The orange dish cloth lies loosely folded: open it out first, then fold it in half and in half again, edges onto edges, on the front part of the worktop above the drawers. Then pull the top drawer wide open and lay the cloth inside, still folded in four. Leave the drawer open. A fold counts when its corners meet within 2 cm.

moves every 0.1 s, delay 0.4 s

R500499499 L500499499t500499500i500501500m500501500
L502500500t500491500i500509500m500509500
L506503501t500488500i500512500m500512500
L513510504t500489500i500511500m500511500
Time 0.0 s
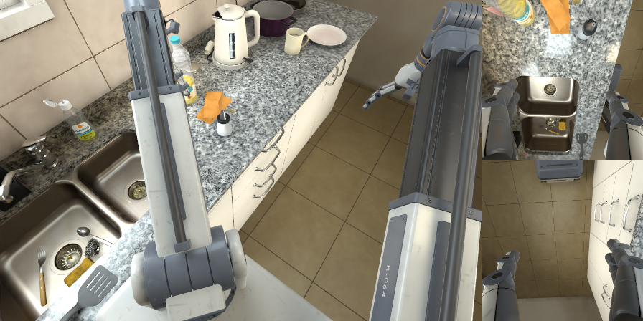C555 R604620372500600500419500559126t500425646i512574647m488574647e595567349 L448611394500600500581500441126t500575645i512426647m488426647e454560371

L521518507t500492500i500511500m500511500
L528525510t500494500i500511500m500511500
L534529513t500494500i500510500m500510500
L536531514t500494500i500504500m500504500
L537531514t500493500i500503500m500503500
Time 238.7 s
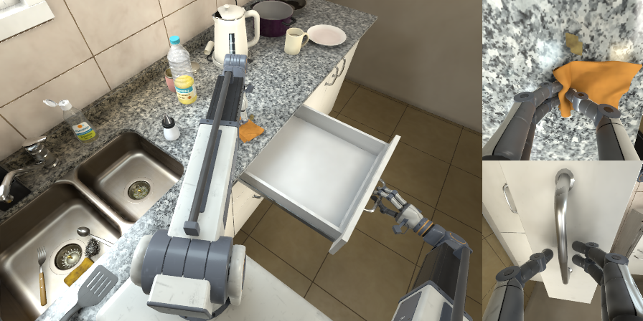C555 R623704354439516577486401510027t500477646i512522647m488522646e643682293 L495676417500600501569501428001t500513645i512495647m488494647e493613391

L499502499
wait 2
R503498495 L500498498
R508496489 L501493497499499499500
R513494482 L504485495497499498500
R517493478 L505479494496498497500m500505498
R518491476 L505477493496498496500
R519489476 L504477493497499496500
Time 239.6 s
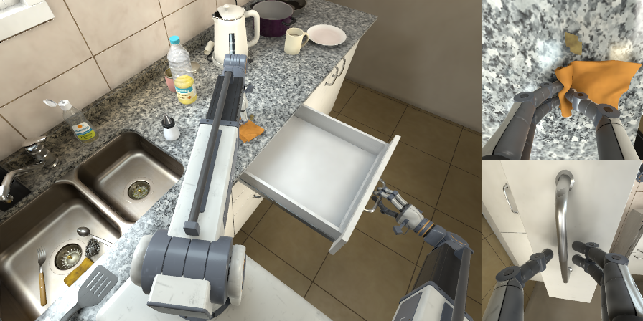C555 R624704352439516577486401510027t500477646i512522647m488522646e644681292 L495675416500600500569500428000t500512646i512495647m488495647e493613391

R515488480 L504481494497499497500
R511491485 L503486495498499498500
R505495492 L502492497
R502497497
hold
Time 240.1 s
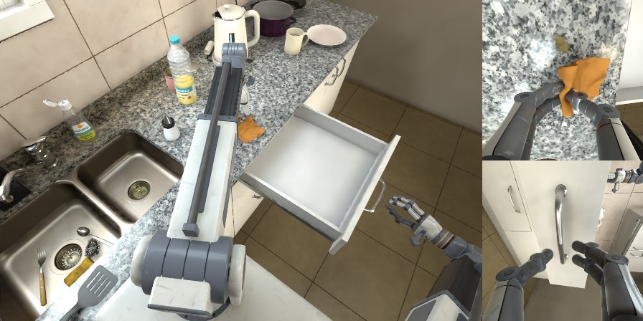C555 R633700341439516578486401510027t500477646i512522647m488522646e651677282 L498665413506600494571492430000t500512646i512495647m488495647e492605391

hold
hold
L502492497
L506484494500499501500
L512473490501498501500
L518467486502498501500
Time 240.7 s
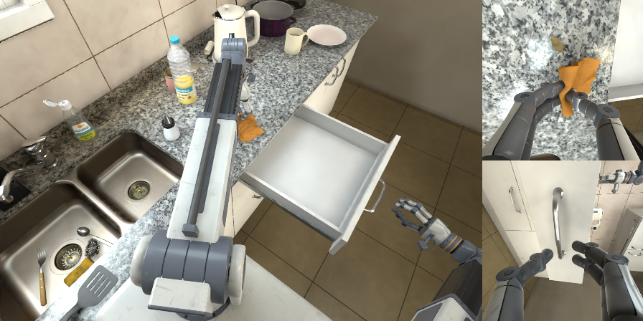C555 R635699339439516577486401510027t500477646i512522647m488522646e652676281 L499663413507600493571490430000t500512646i512495647m488495647e492603391

L528470482502497501500
L537479480501497501500
L546491479500497501500
L551498478
L554502477500498500500
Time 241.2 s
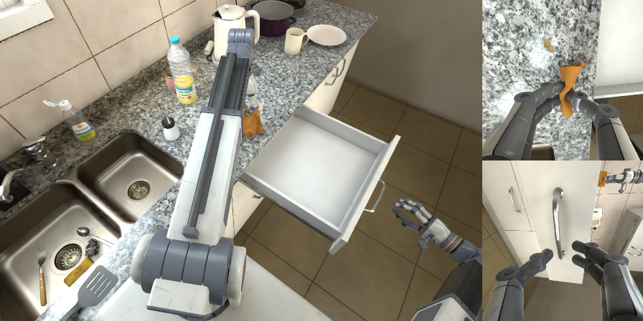C555 R635699339439516577486401510027t500477646i512522647m488522646e652677281 L504653409506600495573493432000t500512646i512495647m488495647e496596387

L554504476500497499500
L554505476500497499500
L553507477499497499500
L552509477
L549512477499498499500
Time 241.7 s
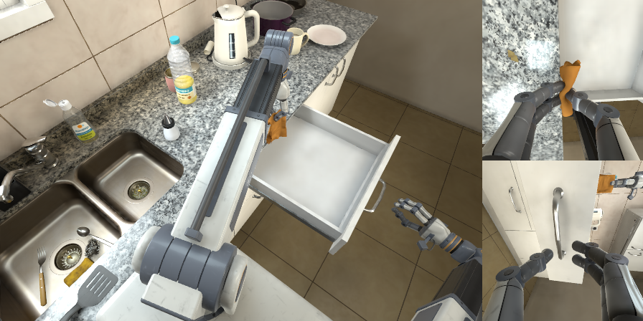C555 R635699339439516577486401510027t500477646i512522647m488522646e652676281 L532650397504600496577494436000t500512646i512495647m488495647e520593375

L547515477
L546516479499499498500
L546517479499499498500
L545518478499499498500
L544519478499499498500
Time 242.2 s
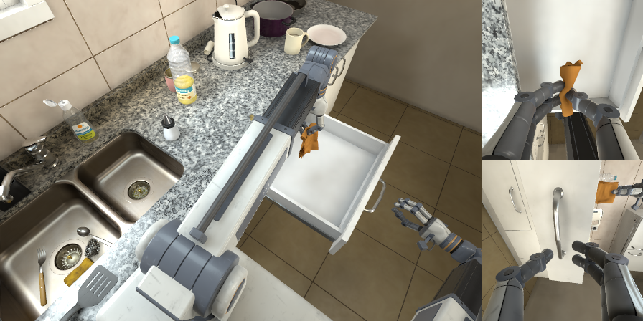C555 R635699339439516577486401510027t500477646i512522647m488522646e652677281 L557656386505600495579493439000t500512646i512495647m488495647e541598367

L544520478499499498500
L542520480499499498500
L537522482499499498500
L524525489497499495500
L510528496495500493500
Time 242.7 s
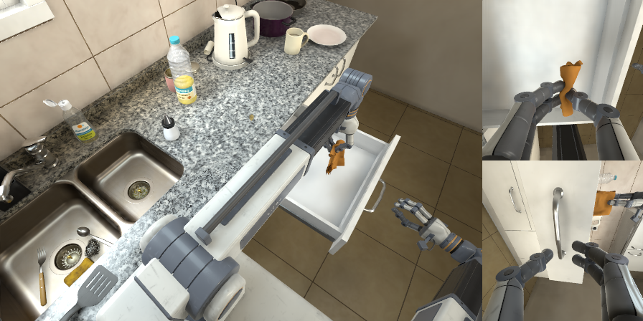C555 R635699339439516577486401510027t500477646i512522647m488522646e652677281 L578665377507600494580490440000t500512646i512495647m488495647e556604362

L498529503494500491500
L491529507494500490500
L483527512493500489500
L478524516492500489500
L475522519493500491500
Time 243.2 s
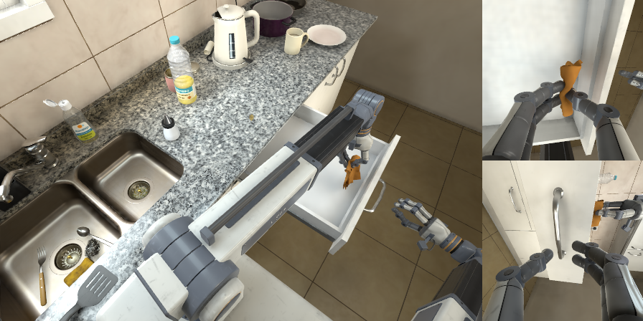C555 R634699339439516577486401510027t500477646i512522647m488522646e652677281 L592680372516598488579480442000t500512646i512496647m488495647e565618360

L474521520495500493500
L474521520496500494500
L474520520497500495500
L474519520
L475517519
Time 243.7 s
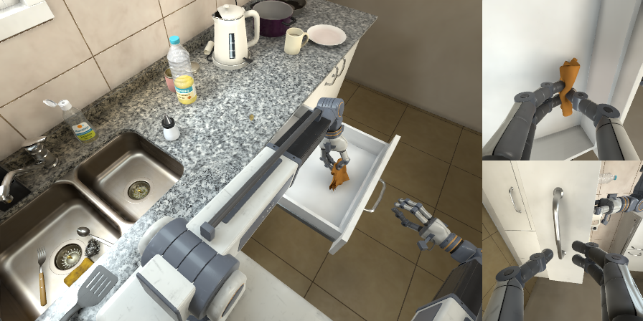C555 R635699339439516577486401510027t500477646i512522647m488522646e652677281 L582693379531592477574461445000t500512646i512496647m488495647e549631372

L476515517
L477514516501500501500
L479512514501499502500
L484509511
L490505506501500501500
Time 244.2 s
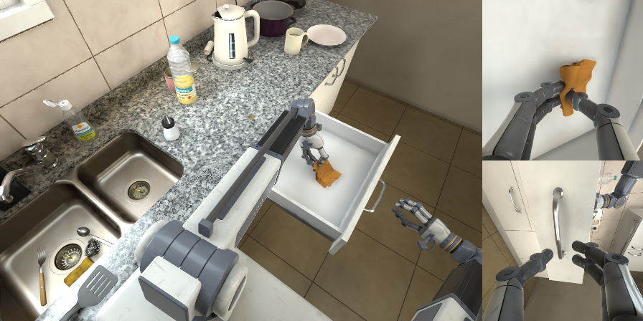C555 R635699339439516577486401510027t500477646i512522647m488522646e652677281 L570702389535590474572456446000t500512646i512496647m488495647e537641382

L496501502
hold
hold
Lt500494498i500503498m500503498
Lt500499499i500496499m500497499
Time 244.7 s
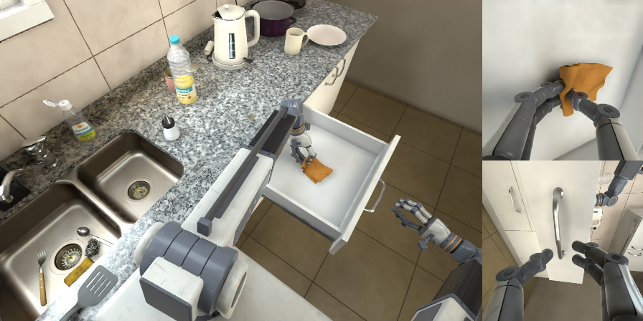C555 R635699339439516577486401510027t500477646i512522647m488522646e652677281 L563707394534591475573458446000t500512646i512496647m488495647e532644386

Lt500505500i500489500m500490500
Lt500507500i500488500m500488500
Lt500507500i500490500m500490500
Lt500503500
Lm500498500
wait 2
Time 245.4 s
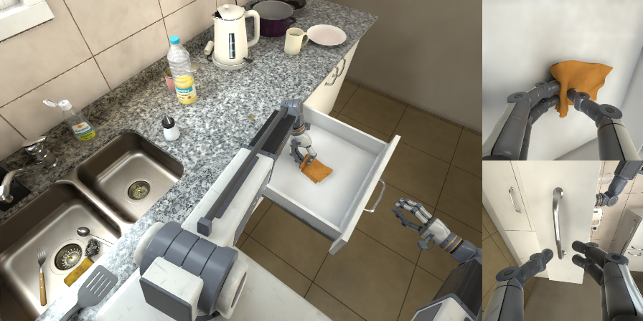C555 R635699339439516577486401510027t500477646i512522647m488522646e652677281 L563707394534591475573458446015t500517646i512486647m488485646e532644386

hold
L498491500
L497481501
L497472501501501501500
L499469500503503503500
L504471497504505506500
L507476494505505507500
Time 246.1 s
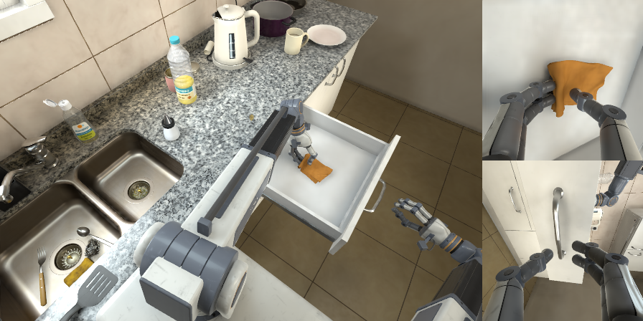C555 R635699339439516577486401510027t500477646i512522647m488522646e652677281 L563706394534591475573458446020t500519646i512482647m488482646e532644386

L506486495504504505500
hold
L499498500
hold
hold
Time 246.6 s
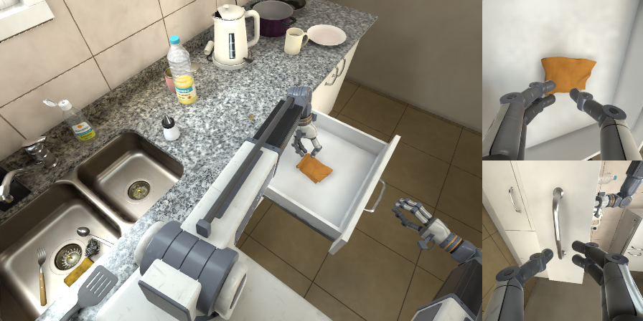C555 R635699339439516577486401510027t500477646i512522647m488522646e652677281 L564693393526594478573466440020t500519646i512482647m488482646e537631384

L504500494501501500500
L509502487502502501500
L517505477503503503500
L523507470504504505500
L528508465505505506500
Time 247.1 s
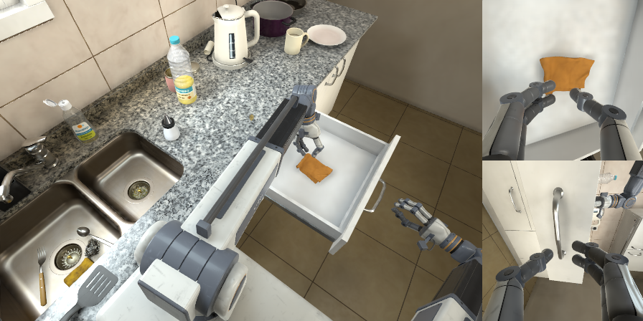C555 R635699339439516577486401510027t500477646i512522647m488522646e652677281 L564692393524595480572468438020t500519646i512482647m488482646e538629383

L528509465506505506500
L523512470505504505500
L516516478503503503500
L509518486
L504517492
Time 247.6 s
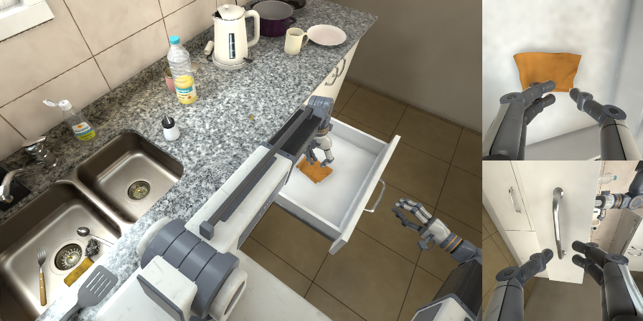C555 R635699339439516577486401510027t500477646i512522647m488522646e652677281 L575695380516598484570478432020t500519646i512482647m488482646e552631367

L501511496
hold
hold
hold
hold
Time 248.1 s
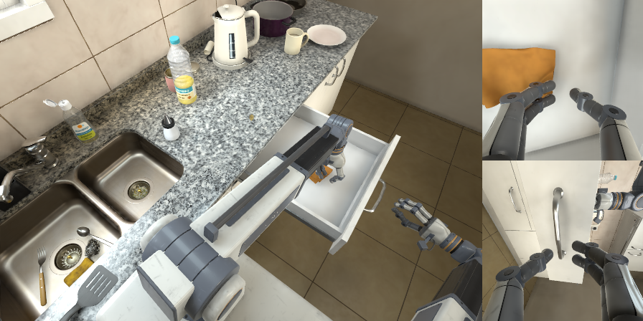C555 R635699339439516577486401510027t500477646i512522647m488522646e652677281 L581703372511599488568483429020t500519646i512482647m488482646e558637361

hold
hold
L499498500
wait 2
L499499500
hold
L499502500
L500506499
L500509499
L499508499
L499505500
L499502500
